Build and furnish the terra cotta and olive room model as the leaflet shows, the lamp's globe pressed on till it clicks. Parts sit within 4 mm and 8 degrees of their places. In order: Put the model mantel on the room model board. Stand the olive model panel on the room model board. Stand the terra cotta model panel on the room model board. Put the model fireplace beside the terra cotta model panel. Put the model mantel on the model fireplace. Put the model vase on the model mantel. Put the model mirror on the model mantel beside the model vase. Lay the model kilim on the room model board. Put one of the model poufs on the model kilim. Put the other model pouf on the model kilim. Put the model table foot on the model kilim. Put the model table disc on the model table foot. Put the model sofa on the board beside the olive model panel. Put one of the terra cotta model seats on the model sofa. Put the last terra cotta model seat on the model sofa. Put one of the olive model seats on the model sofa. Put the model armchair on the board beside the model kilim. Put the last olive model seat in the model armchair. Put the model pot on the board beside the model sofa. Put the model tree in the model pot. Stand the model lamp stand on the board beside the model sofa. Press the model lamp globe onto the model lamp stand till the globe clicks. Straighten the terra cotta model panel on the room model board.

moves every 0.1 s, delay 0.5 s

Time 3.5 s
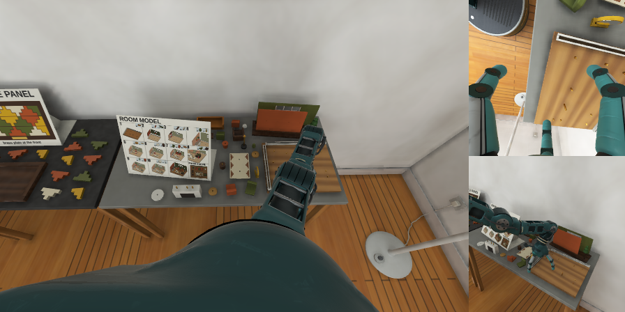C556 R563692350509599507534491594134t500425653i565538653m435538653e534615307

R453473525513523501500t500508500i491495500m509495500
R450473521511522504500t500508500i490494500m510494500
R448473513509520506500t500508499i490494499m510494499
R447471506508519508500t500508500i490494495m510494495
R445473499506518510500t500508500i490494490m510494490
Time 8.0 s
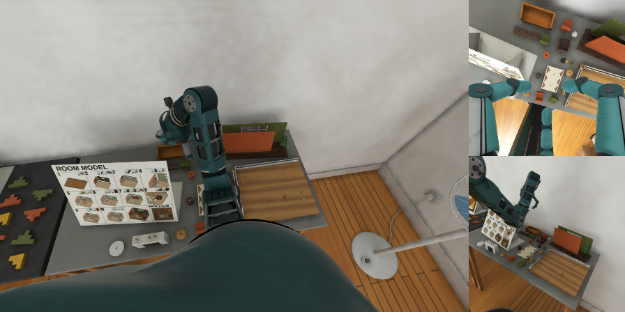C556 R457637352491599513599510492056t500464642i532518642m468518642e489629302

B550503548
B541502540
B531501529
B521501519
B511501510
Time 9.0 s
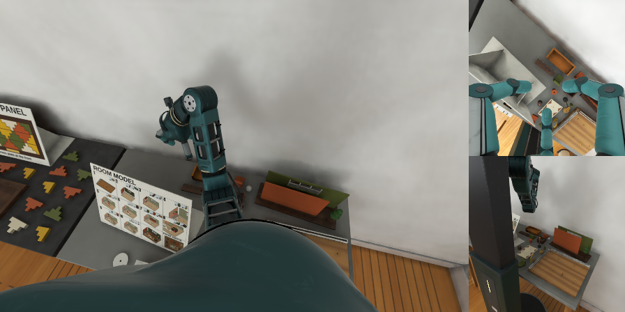C556 R457637352491599513599510492056t500464642i532518642m468518642e490629298

B500500500
R500502500
R500505499e500505500
R500509499e500511501
R500514500e500515501
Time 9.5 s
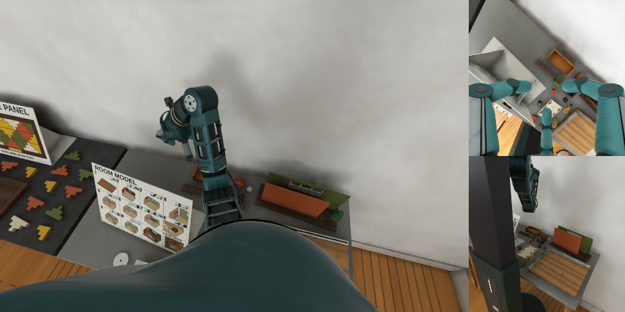C556 R458637353491599513599510492056t500464642i532518642m468518642e491629299

R500519501e500518500
R500523501e500521498
R500525500e501522497
R500522499e500521498
R500519499e500520500
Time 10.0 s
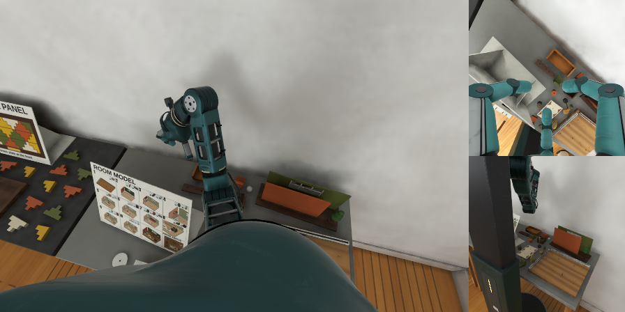C556 R458637353491599513599510492056t500464642i532518642m468518642e491630299

R500519500e500520501
R500520500e500520501
R500521500e500521500
R500521500e500521500
R500522500e500521500
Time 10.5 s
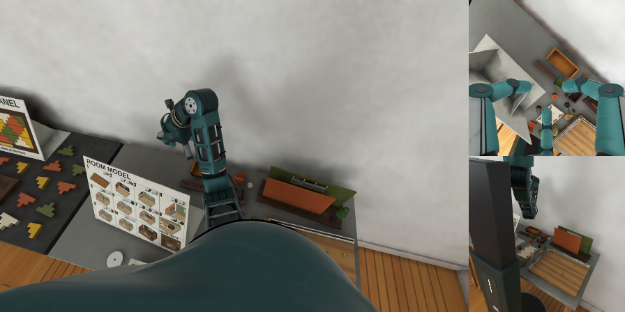C556 R458639352491599513599510492056t500464642i532518642m468518642e491631298

R500520500e500520500
R500519500e500519501
R500520500e500520500
R501520500e500520500
R501520500e500520500
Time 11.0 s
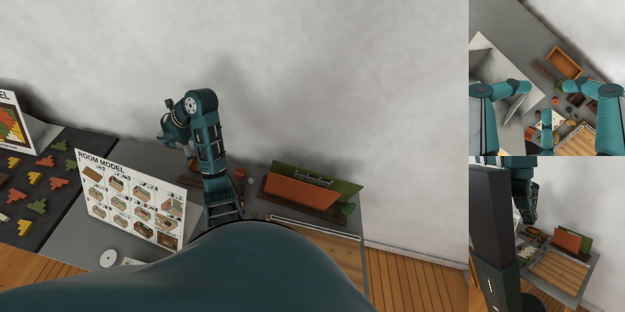C556 R458639352491599513599510492056t500464642i532518642m468518642e491631298

R500519500e500520501
R500521500e500521500
R500521500e500521500
R500521500e500521500
R500520500e500521500
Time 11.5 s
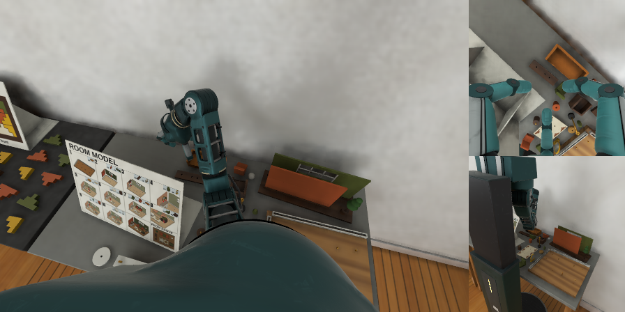C556 R458639352491599513599510492056t500464642i532518642m468518642e491631298

R500519500e500520501
R500520500e500520500
R500520500e500520500
R500518500e500519501
R500514500e499517503
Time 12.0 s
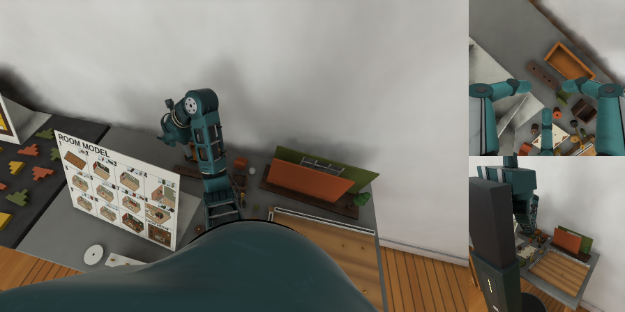C556 R458639353491599513599510492056t500464642i532518642m468518642e491631298

R500510500e499513503
R500505500
hold
hold
hold
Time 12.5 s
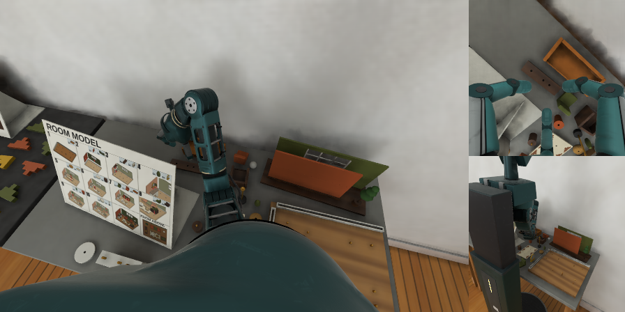C556 R458638353491599513599510492056t500464642i532518642m468518642e491631299

hold
R500505499498507499500
R500508497497515498500
R499506496496520498500
R499503495495523498500
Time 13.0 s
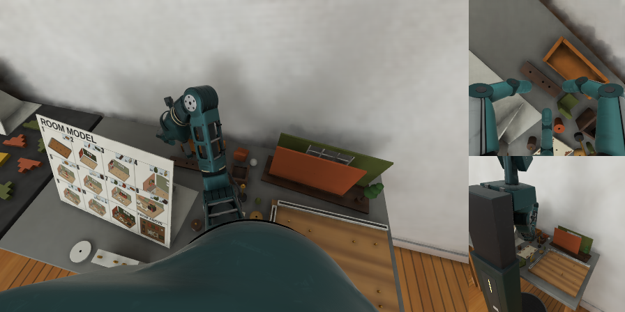C556 R458637353491599513599510492056t500464642i532518642m468518642e491629299

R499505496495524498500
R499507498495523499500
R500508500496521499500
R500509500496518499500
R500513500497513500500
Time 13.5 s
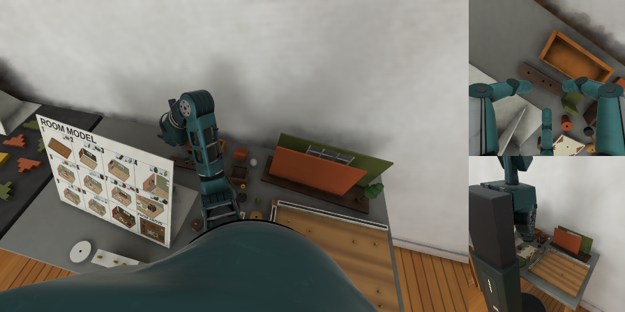C556 R458639351496599509595507469056t500464642i532518642m468518642e488631296

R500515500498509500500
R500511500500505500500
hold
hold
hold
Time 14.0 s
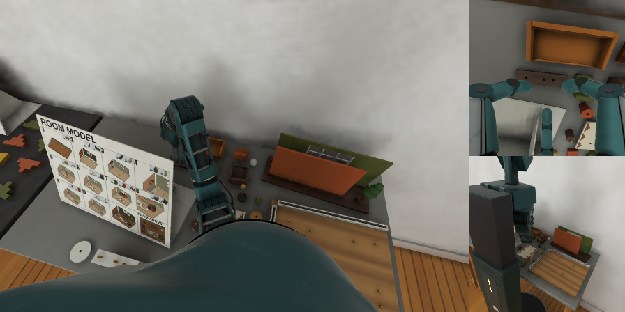C556 R458643350500600501576501434056t500464642i532518642m468518642e486633293

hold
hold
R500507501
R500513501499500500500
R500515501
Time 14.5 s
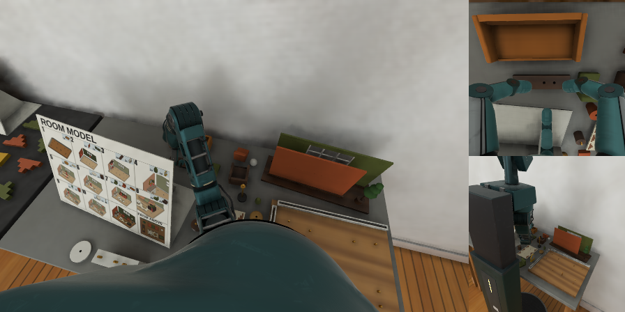C556 R458647350500600500571500430056t500464642i532518642m468518642e486634292

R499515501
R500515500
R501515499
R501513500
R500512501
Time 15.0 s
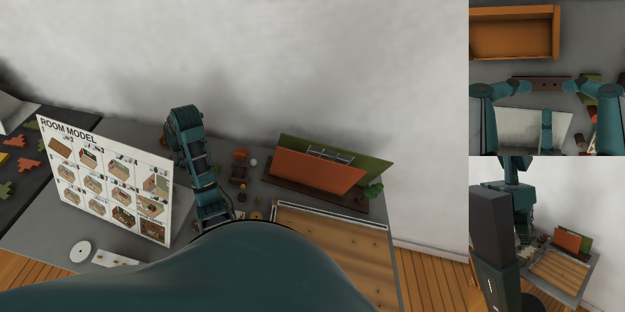C556 R458651351500600499571500430056t500464642i532518642m468518642e487635290

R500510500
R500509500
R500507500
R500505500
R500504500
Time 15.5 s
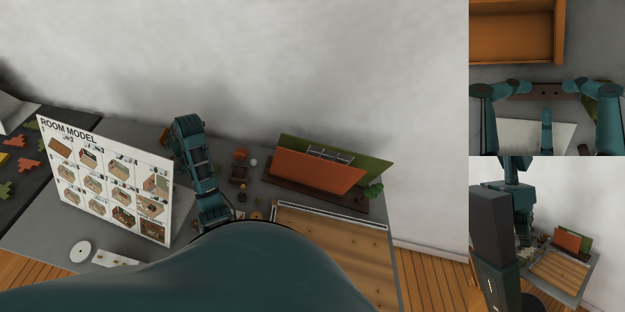C556 R458659351500600499571500430056t500464642i532518642m468518642e488637286

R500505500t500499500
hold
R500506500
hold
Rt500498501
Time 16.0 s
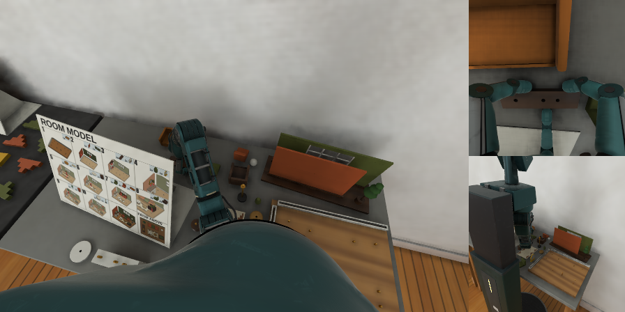C556 R458662351500600500571500430056t500464642i532518642m468518642e489638285

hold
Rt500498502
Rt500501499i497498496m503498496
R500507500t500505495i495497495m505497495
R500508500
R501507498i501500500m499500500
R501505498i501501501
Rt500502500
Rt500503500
